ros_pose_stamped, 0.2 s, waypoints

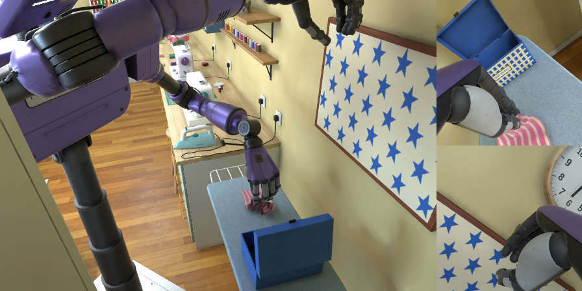R 791 507 1716, 37 37 -85, 60 60 53, 31, tips 26 54 218, 37 110 219, 7 110 219, -22 111 213, -48 114 191. L 559 468 961, 6 -5 -100, -71 70 -8, 0, tips 26 -70 219, 36 -92 221, 7 -87 220, -22 -88 213, -49 -92 191. Camera 1003 -496 1944, -47 70 -54, 85 52 -6
right_pose: {position: {x: 0.7908, y: 0.5074, z: 1.7162}, orientation: {x: 0.368, y: 0.889, z: 0.252, w: 0.105}}
right_gripper: {position: 0.0307}
right_thumb: {thumb_x: 0.0261, thumb_y: 0.0535, thumb_z: 0.2175}
right_index: {index_x: 0.0366, index_y: 0.1103, index_z: 0.2193}
right_middle: {middle_x: 0.0068, middle_y: 0.1105, middle_z: 0.2195}
right_ring: {ring_x: -0.0218, ring_y: 0.1108, ring_z: 0.2131}
right_little: {little_x: -0.0482, little_y: 0.1145, little_z: 0.1914}
left_pose: {position: {x: 0.5593, y: 0.4677, z: 0.9607}, orientation: {x: -0.384, y: 0.922, z: -0.036, w: 0.020}}
left_gripper: {position: 0.0000}
left_thumb: {thumb_x: 0.0257, thumb_y: -0.0702, thumb_z: 0.2187}
left_index: {index_x: 0.0358, index_y: -0.0921, index_z: 0.2209}
left_middle: {middle_x: 0.0067, middle_y: -0.0875, middle_z: 0.2195}
left_ring: {ring_x: -0.0220, ring_y: -0.0882, ring_z: 0.2128}
left_little: {little_x: -0.0485, little_y: -0.0915, little_z: 0.1912}

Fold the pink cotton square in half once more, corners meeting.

right_pose: {position: {x: 0.7895, y: 0.5079, z: 1.7168}, orientation: {x: 0.368, y: 0.888, z: 0.253, w: 0.106}}
right_gripper: {position: 0.0310}
right_thumb: {thumb_x: 0.0261, thumb_y: 0.0533, thumb_z: 0.2175}
right_middle: {middle_x: 0.0067, middle_y: 0.1112, middle_z: 0.2191}
right_ring: {ring_x: -0.0219, ring_y: 0.1104, ring_z: 0.2128}
right_little: {little_x: -0.0482, little_y: 0.1139, little_z: 0.1914}
left_pose: {position: {x: 0.5333, y: 0.4915, z: 0.9682}, orientation: {x: -0.383, y: 0.920, z: -0.073, w: 0.031}}
left_thumb: {thumb_x: 0.0304, thumb_y: -0.1091, thumb_z: 0.2035}
left_index: {index_x: 0.0343, index_y: -0.0680, index_z: 0.2121}
left_middle: {middle_x: 0.0078, middle_y: -0.0786, middle_z: 0.2146}
left_ring: {ring_x: -0.0220, ring_y: -0.0889, ring_z: 0.2128}
left_little: {little_x: -0.0485, little_y: -0.0923, little_z: 0.1912}
